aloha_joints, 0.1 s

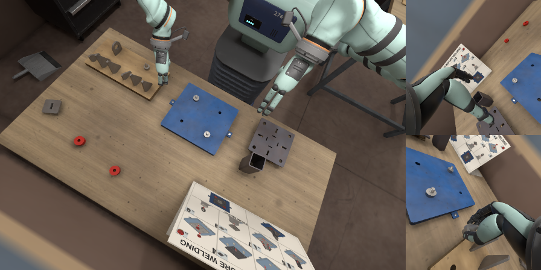R joints 65 86 -54 134 -134 68 -151, 453 -214 84, -1 0 -100, 91 42 -1, 16, tips 12 24 104, 18 52 105, 3 53 105. L joints 117 68 -64 121 124 -114 117, 458 121 293, 0 0 -100, -100 0 0, 81, tips 13 10 103, 18 -89 104, 3 -90 105. Torso joints 191. Base. Camera 773 46 690, -32 -5 -95, -49 86 12
[2.035, 1.191, -1.125, 2.106, 2.160, -1.990, 2.037, 1.00, 0.013, 0.010, 0.103, 0.018, -0.089, 0.104, 0.003, -0.090, 0.105, 1.138, 1.505, -0.936, 2.338, -2.343, 1.187, -2.635, 0.20, 0.012, 0.024, 0.104, 0.018, 0.052, 0.105, 0.003, 0.053, 0.105, 0.191, 0.000, 0.000, 0.000]

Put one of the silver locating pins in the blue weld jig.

[2.035, 1.191, -1.124, 2.107, 2.161, -1.990, 2.037, 1.00, 0.013, 0.010, 0.103, 0.018, -0.089, 0.104, 0.003, -0.090, 0.105, 1.194, 1.400, -0.967, 2.290, -2.399, 1.259, -2.632, 0.01, 0.015, 0.047, 0.096, 0.017, 0.037, 0.100, 0.003, 0.046, 0.102, 0.191, 0.000, 0.000, 0.000]
